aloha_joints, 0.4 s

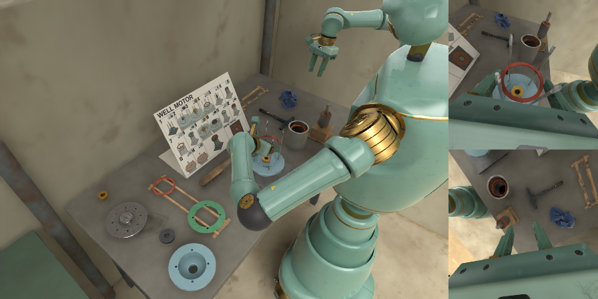R joints 91 72 -84 123 -117 102 -52, 386 -293 302, 6 16 -98, 95 -32 0, 40. L joints 45 53 -66 109 121 -53 131, 379 89 175, -3 -84 -54, -100 4 0, 90. Torso joints 409. Base. Camera 2 835 952, 44 -56 -70, -79 -61 -1
[0.777, 0.917, -1.147, 1.907, 2.108, -0.923, 2.279, 0.82, 1.595, 1.261, -1.458, 2.142, -2.038, 1.774, -0.916, 0.36, 0.409, 0.000, 0.000, 0.000]

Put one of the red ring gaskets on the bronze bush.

[0.707, 0.868, -1.149, 1.806, 2.109, -0.905, 2.160, 0.79, 1.595, 1.261, -1.458, 2.142, -2.038, 1.774, -0.916, 0.36, 0.409, 0.000, 0.000, 0.000]
